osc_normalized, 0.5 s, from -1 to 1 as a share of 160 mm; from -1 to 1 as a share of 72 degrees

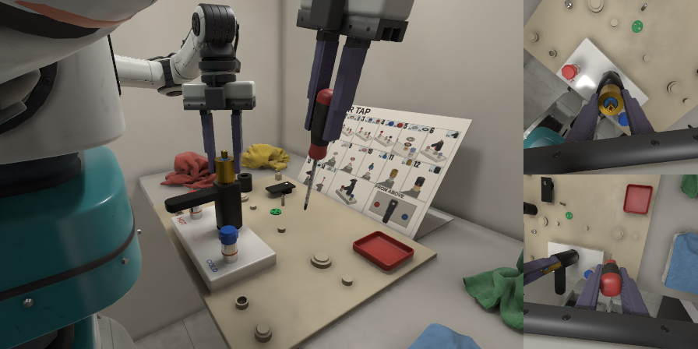R 395 -112 302, 0 21 -98, 0 -98 -21, 29. L 332 98 192, 0 0 -100, 79 -61 0, 41. Base. Camera 117 -397 382, 49 79 -36, 85 -53 -2

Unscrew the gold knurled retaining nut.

[0.000, 0.000, 0.000, 0.000, 0.000, 0.000, 1.00, 0.000, 0.000, 0.000, 0.000, 0.000, 0.000, 0.03, 0.000, 0.000, 0.000]
